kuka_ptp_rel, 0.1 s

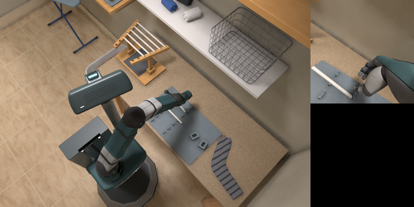R joints -92 35 101 7 11, 12 615 160, -12 1 -99, 11 99 0, 24, tips 15 27 124, 21 66 126, 4 67 125. Torso joints 713. Base. Camera 392 74 1531, -32 26 -91, 66 75 -3

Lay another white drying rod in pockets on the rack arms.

PTP_REL {A1 -0.81, A2 2.39, A3 -0.26, A4 -2.44, A5 0.21}
